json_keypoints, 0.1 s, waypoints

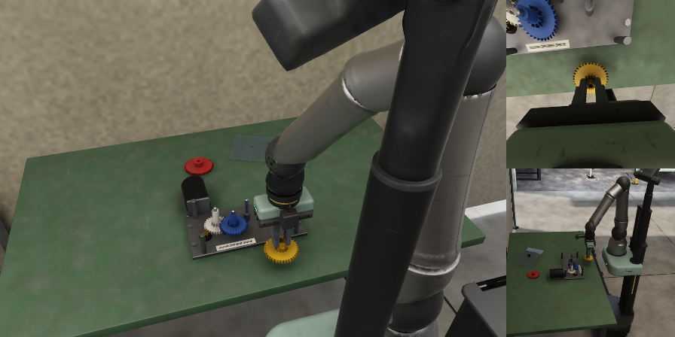R 290 115 74, 0 0 -100, 1 -100 0, 15. Base. Camera -287 332 750, 76 -20 -62, -26 -97 0
{"arm": {"points": [289.7, 115.3, 194.0, 290.0, 132.3, 73.9, 290.3, 97.5, 74.1]}, "base": [0.0, 0.0, 0.000]}

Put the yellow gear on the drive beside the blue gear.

{"arm": {"points": [290.0, 114.2, 219.1, 290.5, 124.7, 99.1, 290.5, 104.2, 99.1]}, "base": [0.0, 0.4, 0.000]}
